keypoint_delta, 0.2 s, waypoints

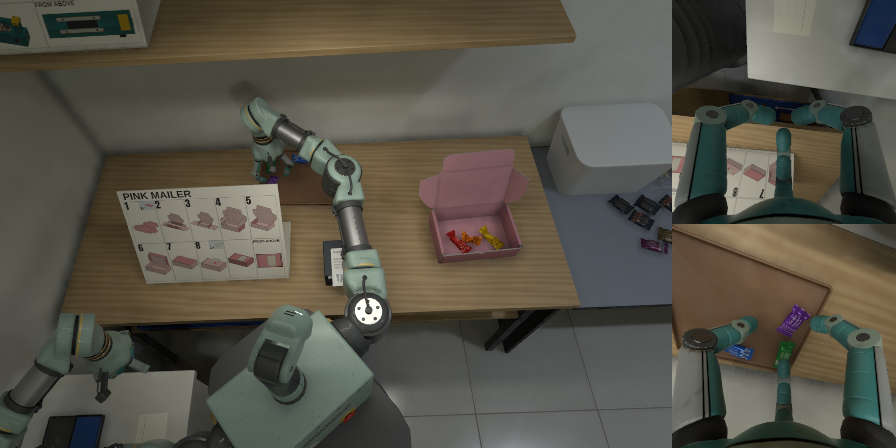R -240 1093 832, 0 100 -1, -97 1 24, 67, tips 0 -42 147, 36 21 147, -36 21 147. L -519 1032 234, 0 100 0, -76 0 -64, 21, tips 0 18 132, 16 -10 133, -16 -9 133. Base. Camera 1192, -3 86 50, 100 4 0

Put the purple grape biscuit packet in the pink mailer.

R473518515504500500496499505t500500500i500500500m499500500 L500500500503499503496499497t500499500i500500500m499500500 B500500500
